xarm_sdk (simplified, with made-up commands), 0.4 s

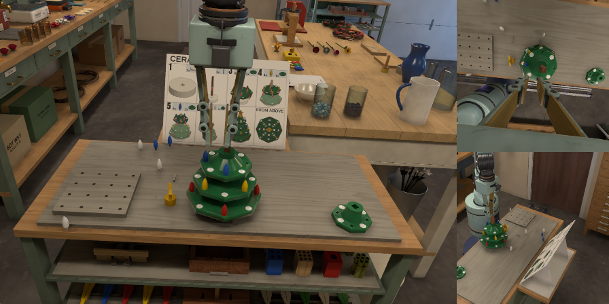R 391 -392 244, 0 -1 -100, -2 -100 1, 26. Camera -282 -390 613, 85 -3 -52, 0 -100 6
arm.set_servo_cartesian([391.2, -391.6, 243.8, 179.4, 0.0, -1.3])
arm.set_gripper_position(126)

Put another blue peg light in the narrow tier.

arm.set_servo_cartesian([477.4, -311.4, 241.9, 180.1, -0.2, -6.1])
arm.set_gripper_position(145)
